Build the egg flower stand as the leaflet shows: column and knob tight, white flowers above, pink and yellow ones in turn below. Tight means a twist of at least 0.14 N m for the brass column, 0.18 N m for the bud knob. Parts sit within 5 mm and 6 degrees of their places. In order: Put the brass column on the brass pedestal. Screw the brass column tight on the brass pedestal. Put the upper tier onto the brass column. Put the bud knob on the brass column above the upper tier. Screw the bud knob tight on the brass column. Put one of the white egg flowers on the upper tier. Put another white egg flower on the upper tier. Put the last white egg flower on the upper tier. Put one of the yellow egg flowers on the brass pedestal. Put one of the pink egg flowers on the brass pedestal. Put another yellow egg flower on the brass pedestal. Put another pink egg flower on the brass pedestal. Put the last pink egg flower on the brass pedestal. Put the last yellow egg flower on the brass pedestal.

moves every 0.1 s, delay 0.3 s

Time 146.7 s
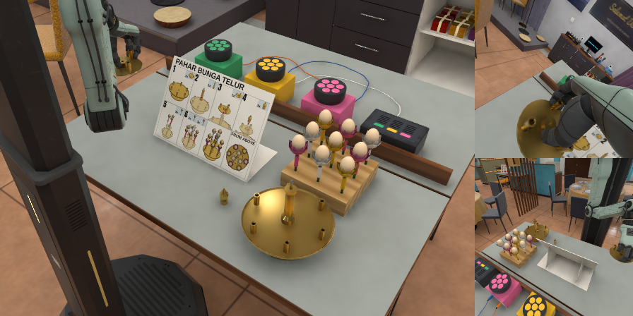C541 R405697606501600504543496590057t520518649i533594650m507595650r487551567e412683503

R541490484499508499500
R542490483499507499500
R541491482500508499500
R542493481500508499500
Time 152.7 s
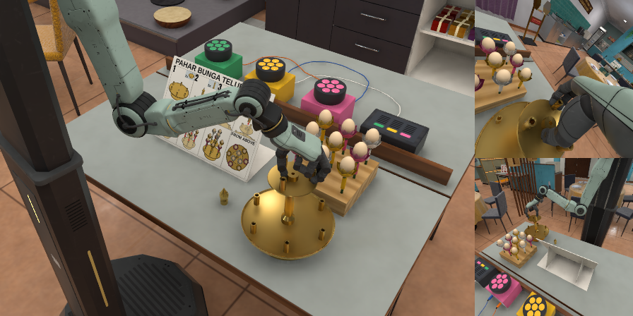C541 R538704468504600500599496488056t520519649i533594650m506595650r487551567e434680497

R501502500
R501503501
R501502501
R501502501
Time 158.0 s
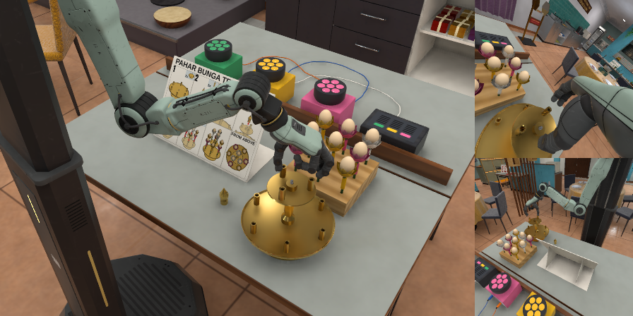C541 R538698468504600501599496487082t520505649i531607650m508607650r487548580e436680496

R487498510500493500500t500507500i500493500m500493500
R478499515499488500500t500510500i500490500m500490500
R472501519499484500500t500505500i500495500m500494500
R470502521500483500500t500505500i500498500r500500499
R470501522500483500500t499500500i500499500m500499500r500500499
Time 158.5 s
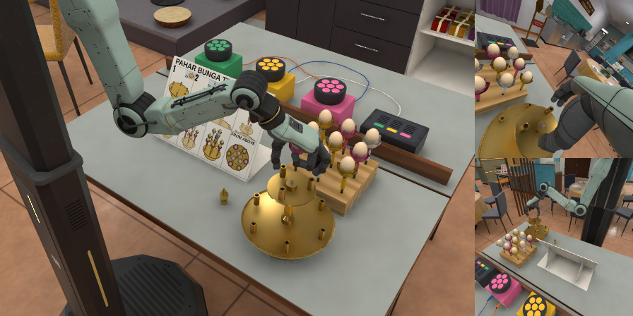C541 R535698470504600501600496492076t520508649i531604650m508604650r487548580e434680497

R470501521500483500500t499503500i500495500m500496500r500501500
R471501519500482501500t500501500i500499500m500499500r500500501
R473501518500482501500t501510499i500496499m500495499r500500498
R474502518500483501500t500501500i500499500m500499500r500499500
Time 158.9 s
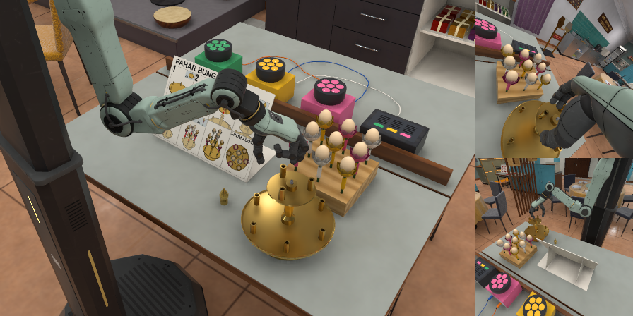C541 R522698479504600501598496517064t520515649i531598650m508598650r487548579e424682501

R474506518501483501500t500501500
R473512518501482501500r500500501
R474519517501483500500i500499500
R476524516500484500500m500499500
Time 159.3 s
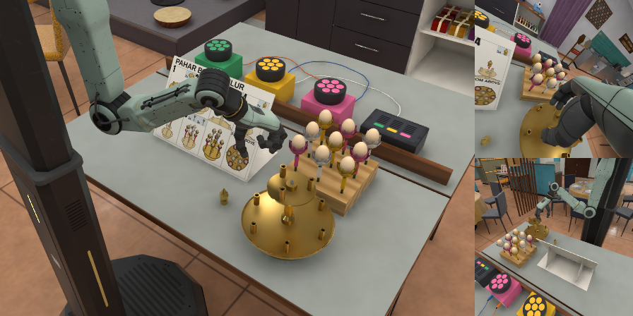C541 R510699487504600501591496542054t520521648i531594649m508594649r487548578e417683504

R479526516500485501500
R480527515500485501500
R482529513501485501500
R484531511501485501500
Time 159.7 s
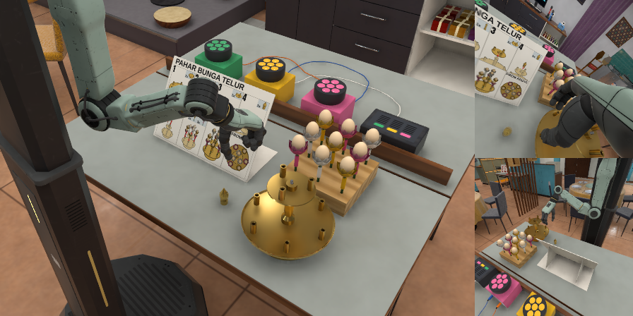C541 R499706494504600502577496564056t520518649i531594650m508594650r487548579e408683508

R487533508500484500500
R490534506500484500500
R495535504500487500500
R498535502500490500500
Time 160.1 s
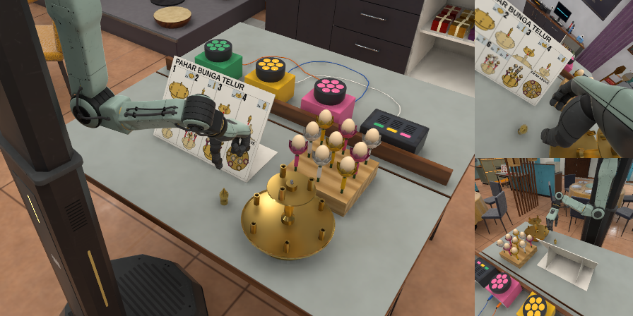C541 R491719500503600503560496580056t520518649i531594650m508593650r487548579e403683511

R500537500500492500500
R501538499500494500500
R500537498500497500500
R499534498
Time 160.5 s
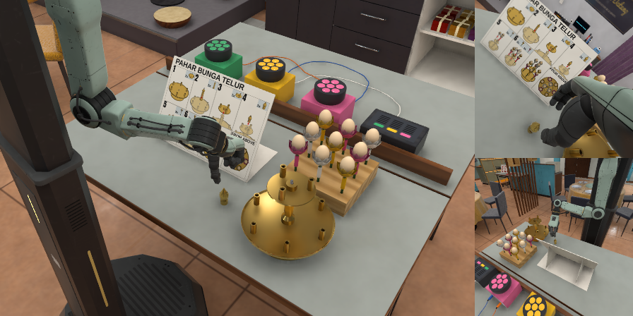C541 R489735502502600503543496590056t520518649i531594650m508593650r487548579e403683511

R499527499
R500519500
R500510500
hold
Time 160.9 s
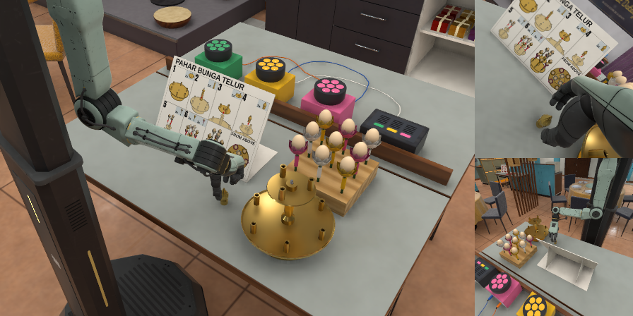C541 R489751501501600504537496593056t520518649i531594650m508593650r487548579e406683509

hold
hold
hold
R499500501t500503500i500497500m500497500
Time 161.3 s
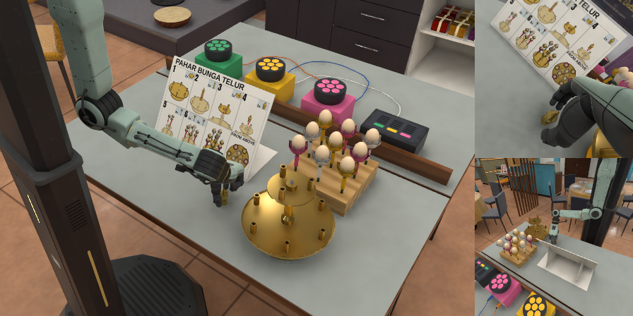C541 R489757501502600504537496593056t520518649i531594650m508593650r487548579e407683509

R499500502t500505500i500495500m500495500
Rm500495500
Rt500504500i500495500m500495500
Rt500504500i500495500m500495500
Ri500495500m500495500
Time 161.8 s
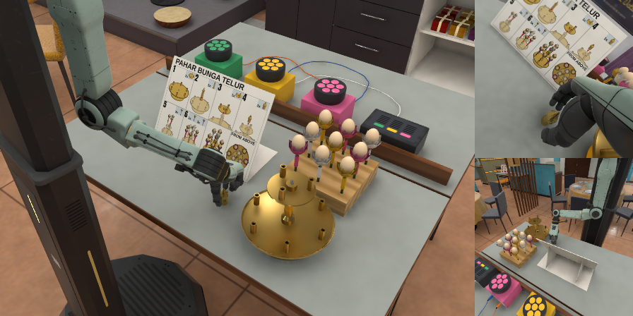C541 R489757501502600504537496593051t520520649i531591650m508591650r487548579e406683509

Rt500504500i500495500m500495500
Rt500504500i500495500m500495500
Rt500504500i500495500m500495500
Rt500504500i500495500m500495500
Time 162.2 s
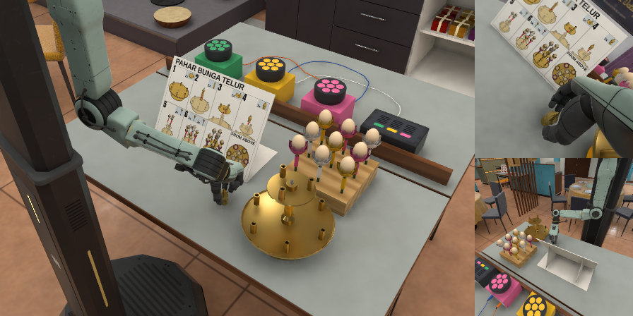C541 R489757501502600504537496593040t520525649i531585650m508585650r487548579e406683509

Rt499504500i500495500m500495500
Rt499504500i500495500m500495500
Rt500505500i500495500m500495500
Rt500505500i500495500m500495500
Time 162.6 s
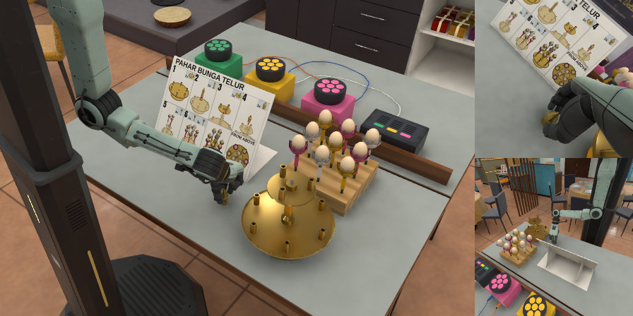C541 R488757501502600504537496593030t520529649i531579650m508579650r487548579e406683509

Rt501500500i500497500m500500499
Rt500505499i499498499m500498499
Rt501510497i499497498m499496497r500500497
Rt501513497i499496498m499494498r500500496
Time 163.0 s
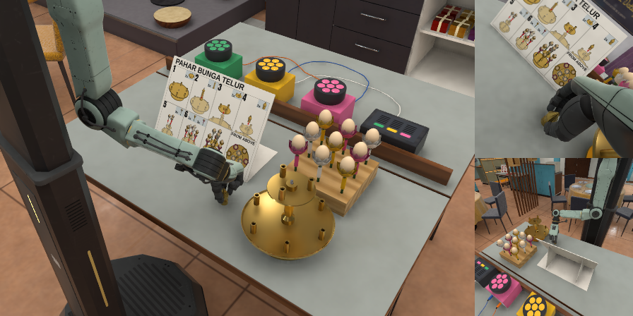C541 R489757502502600504537496593022t519533649i531574650m508574650r487548579e406683509

Rt501509498m500495499
Rm500495499r500500496
hold
Rt500509498r500500497
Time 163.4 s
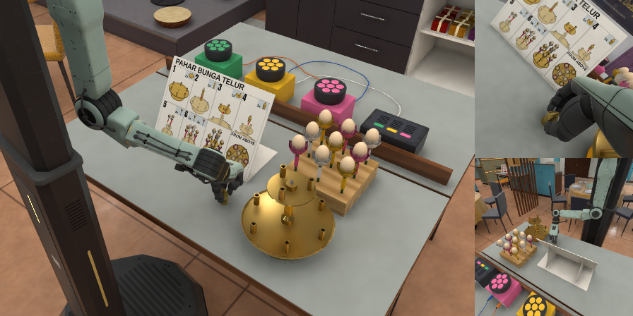C541 R488757501502600504537496593020t520534649i531574650m508574649r487548577e406683509

Rr500501497
hold
R500499500r500501497
R500493501
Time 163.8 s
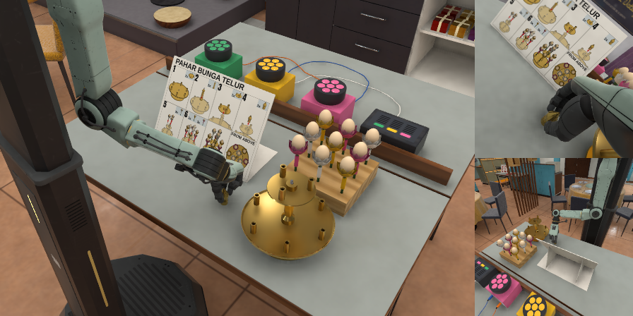C541 R489757501502600504537496593020t520534649i531574650m508574650r487548573e406683509

R500485501r500501497
R500476501500501500500
R500470501500503500500
R500467501500503500500t500511498i499495499m500494498r500502499
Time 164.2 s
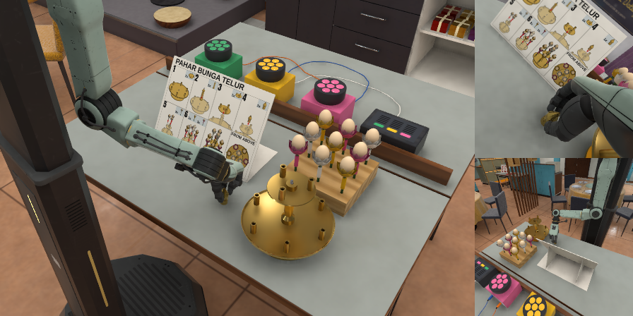C541 R489755502502600504537496593020t519534649i531574650m508574650r487549570e406683509

R501467500500503500500t500512497i499494498m500493497
R503467497500505500500t500513497
R505467495500506501500
R508467493501506501500
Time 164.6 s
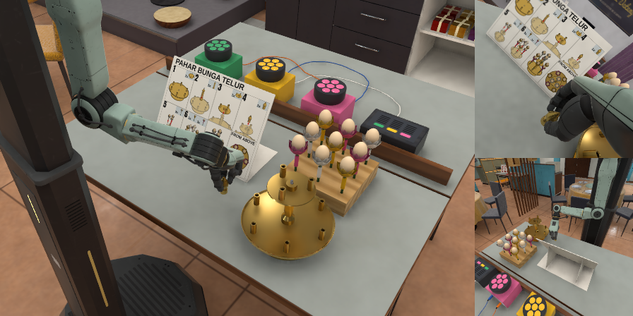C541 R489743502502600503540496591020t519534649i531574650m508574650r487551568e403683510

R510468492501505500500
R513469493500505500500
R514471493500506500500
R515472492500506500500
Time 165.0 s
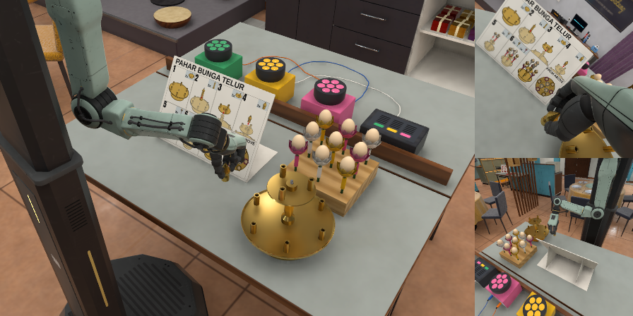C541 R491728500502600503548496588020t519534649i531573649m508574650r487552567e404683510

R515473492500505500500
R515473491500504500500
R515474491500503501500
R517474489500503501500
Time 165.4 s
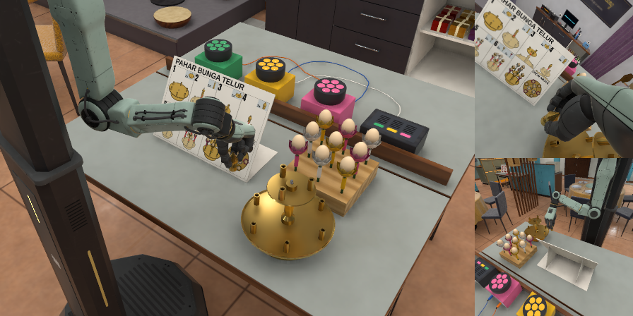C541 R496715497503600503555496583020t519534649i531573649m508574650r487552567e410683507

R518475487500503500500
R520478485500503500500
R522482484500503500500
R524488482
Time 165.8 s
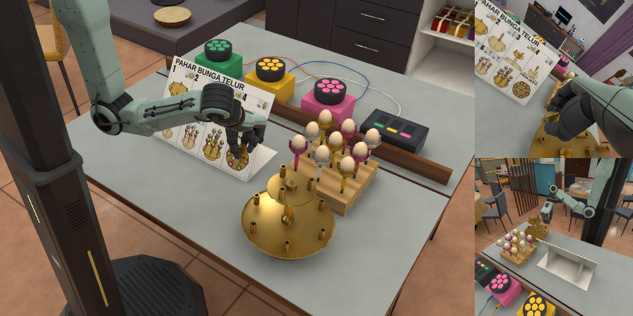C541 R503704493502600503560496580020t519534649i531573649m508574650r487552567e420683502

R524493481500499500500
R525497480500497500500
R525498479500496499500
R525498479500496499500
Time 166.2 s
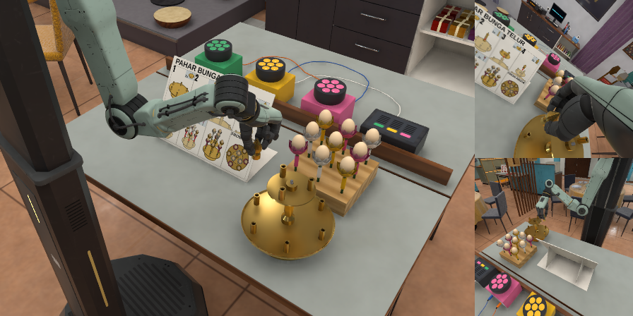C541 R513696485502600503563496578020t519534649i531573649m508574650r487552567e431681496

R524499480499495499500
R524502481499493500500
R523506483500492500500
R518509487500493499500
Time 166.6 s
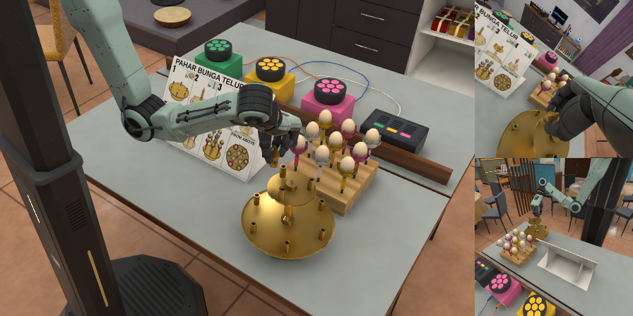C541 R524695476502600504558496581020t519534649i531573649m508574650r487552567e443676488

R511511492499495499500
R504507497499497499500
hold
hold
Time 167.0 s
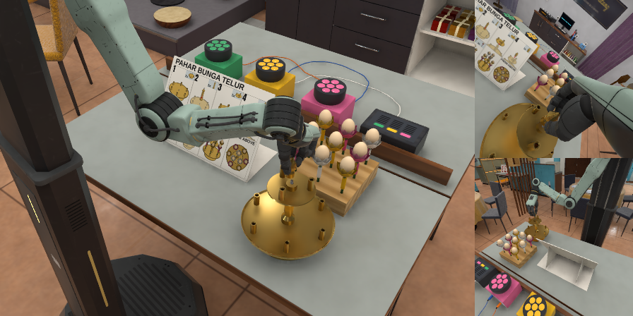C541 R533698469502600504549496587020t519534649i531573649m508574650r487552567e453671481

R500499500
hold
Rt502513496i499495499
hold
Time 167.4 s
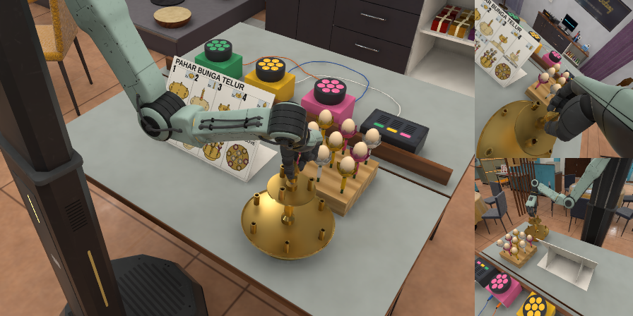C541 R534699468502600503546496589020t519534649i531573649m508574650r487552567e454670481

hold
hold
R498501501499497499500
R497502502499495497500
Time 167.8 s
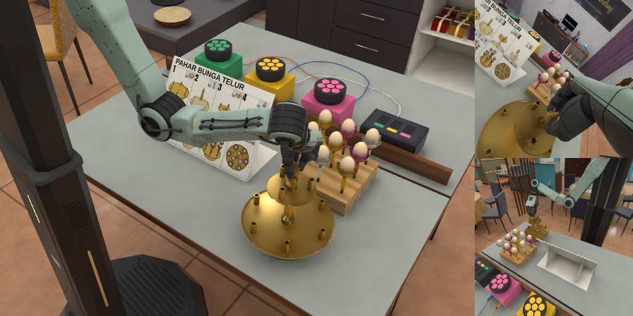C541 R535700468502600503546496588020t520535648i531573650m508574650r487552567e454670481

R497502502499496498500
R498503500
R499503500
R500503500
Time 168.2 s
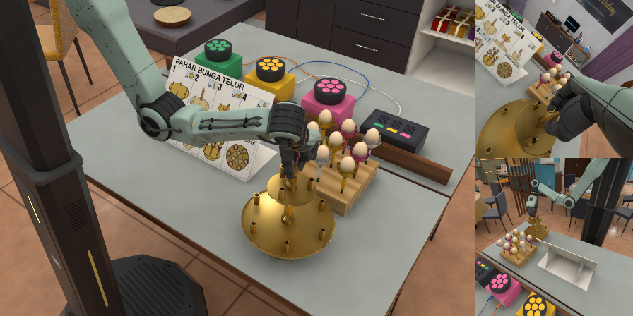C541 R534700468504600503543496590020t520535648i531574650m508574650r487552567e454671481

R500503500
R500503500
hold
R500502501
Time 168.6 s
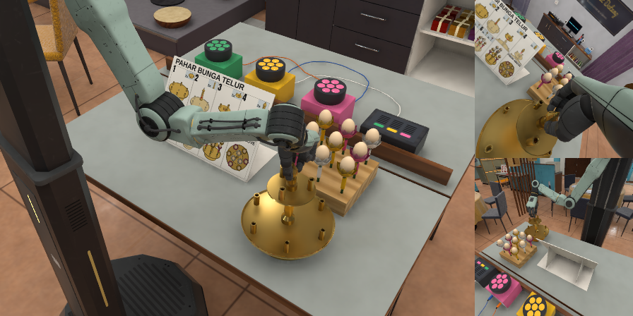C541 R534701468505600502542496591020t520535648i531574650m508574650r487552567e453671482

hold
hold
Rt500513497
hold
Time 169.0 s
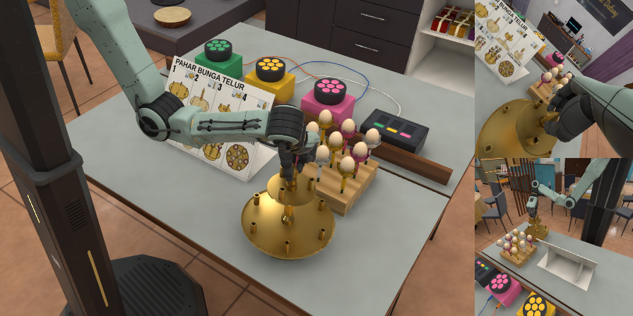C541 R534702468505600502542496591020t520534648i530573650m508573650r487552567e453671482

hold
R500502501500504500500
R500502501500508500500
R500502500500513500500
R500502500500516500500
R500502500500518500500
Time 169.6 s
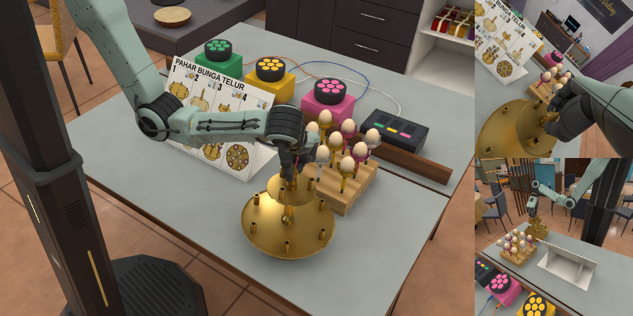C541 R534702468505600502545496589020t519534648i530573650m508573650r487552567e453671482

R501502500500519500500
R500503500500519500500
R500503500500518500500
R500503500500518500500
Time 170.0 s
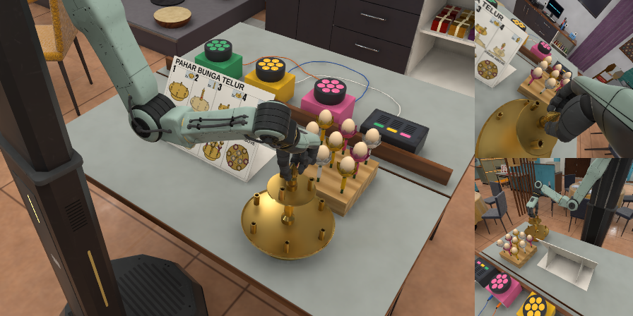C541 R534702468505600501565496575020t518534648i530572650m508573650r487552567e448674485

R500503500500518500500
R500503500500518500500
R500503500499519500500
R500503500499519500500
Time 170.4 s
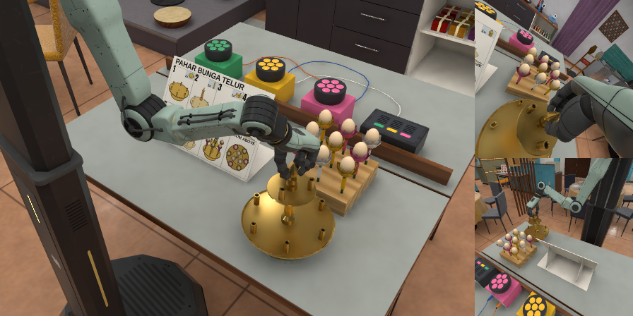C541 R534702469505600500583496555020t518534648i530572650m508573650r487552567e442677489

R501503500500518500500
R501503500500518500500
R500503500500518500500
R500503500500519500500
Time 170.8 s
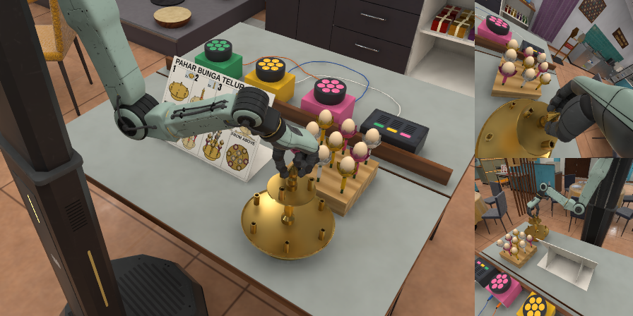C541 R534702469505600498595496530020t518534648i530572650m508573650r487552567e437679493

R501502500500519500500
R500502500499518500500
R500503499499518500500t503513497i500496499
R501503499500518500500
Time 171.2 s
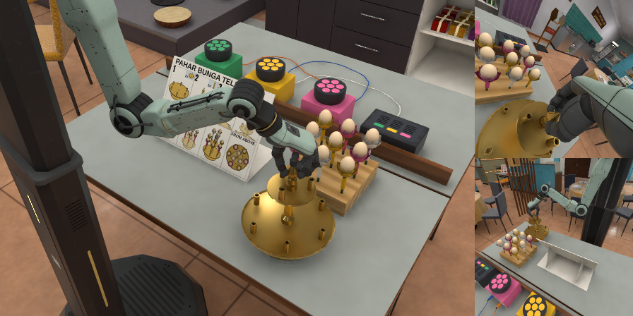C541 R534702469505600497600496503020t518534648i530572650m508573650r487552567e433681497

R501503499500519500500
R501503500500519501500
R501503500500518501500
R501503500500518500500
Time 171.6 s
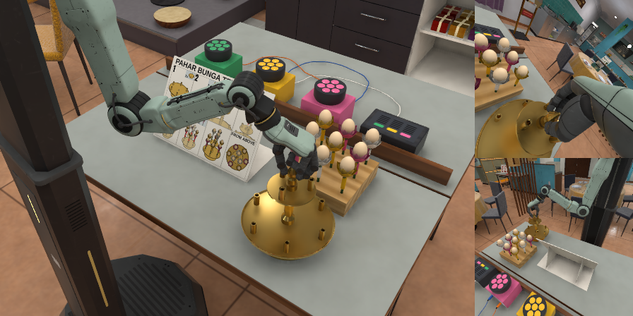C541 R534702469504600496597495476020t519534648i531572650m508573650r487552567e431681499

R500503500500518500500
R500503500500518500500
R501503500499519501500
R501503500499519501500
